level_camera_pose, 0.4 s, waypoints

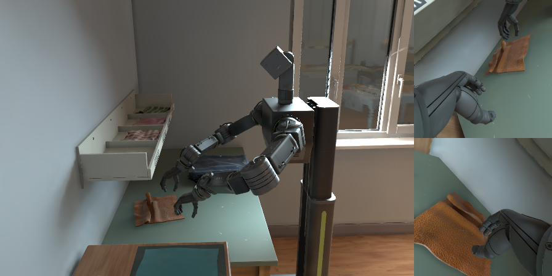R -196 774 1596, -9 100 -2, -98 -9 -16, 30, tips 13 18 105, 17 61 105, 3 61 105, -11 61 102, -23 63 92. L -99 745 1316, -13 99 6, 89 14 -43, 44, tips 12 -11 104, 18 -67 105, 3 -68 105, -11 -68 102, -23 -70 92. Base. Camera 867, -1 31 95, 100 2 0
R451693649491600498402491484030t500500500i500500500m500500500r500500500l500500500 L475686579487599506589514457044t500500500i500500500m500500500r500500500l500500500 B500500500

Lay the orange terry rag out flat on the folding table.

R456694661491600498402490481030
